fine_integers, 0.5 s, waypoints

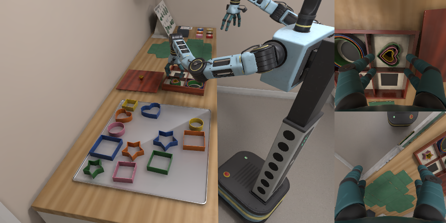R 540 -180 1161, 0 0 -100, 0 100 0, 112, tips 19 -66 131, 19 66 131, -19 66 131, -19 -66 131. L 589 256 942, 0 0 -100, 81 59 0, 64, tips 19 40 131, 19 -40 131, -19 -40 131, -19 40 131. Base. Camera -300 1040 1589, 61 -49 -63, -63 -77 0
54022,-18014,116075,-13,-31404,9,11170,1857,-6586,13115,1857,6570,13121,-1857,6571,13121,-1857,-6570,13121,58877,25647,94164,14245,27963,-1,6424,1896,4050,13087,1857,-3994,13086,-1857,-4020,13087,-1857,3991,13086,0,0,0

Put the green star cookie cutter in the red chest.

54072,-18050,116049,-13,-31402,2,11170,1857,-6583,13116,1857,6567,13122,-1857,6567,13122,-1857,-6567,13123,58938,25611,94660,14262,27979,-24,6468,1895,4071,13087,1857,-4030,13087,-1857,-4017,13085,-1857,3998,13087,-114,112,-30
